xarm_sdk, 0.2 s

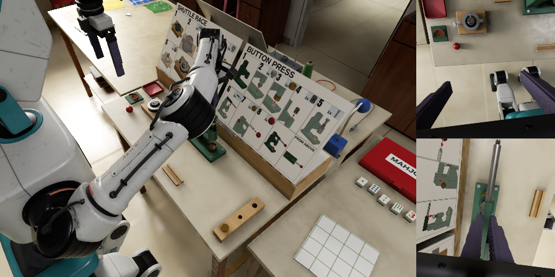R 562 -65 212, 0 0 -100, -100 7 0, 12. L 379 225 343, 0 0 -100, 0 -100 0, 128. Base. Camera 107 -556 833, 44 49 -75, 74 -67 0
right.set_servo_cartesian([562.2, -64.8, 211.6, 179.8, -0.1, -94.3])
right.set_gripper_position(77)
left.set_servo_cartesian([378.9, 224.9, 343.1, 180.0, 0.0, 0.1])
left.set_gripper_position(850)
base.move(0.0, 0.0, 0.0)

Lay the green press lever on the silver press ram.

right.set_servo_cartesian([561.6, -65.5, 209.6, 179.9, -0.1, -94.3])
right.set_gripper_position(2)
left.set_servo_cartesian([378.6, 225.0, 343.2, 180.0, 0.0, 0.1])
base.move(0.1, 0.0, 0.0)
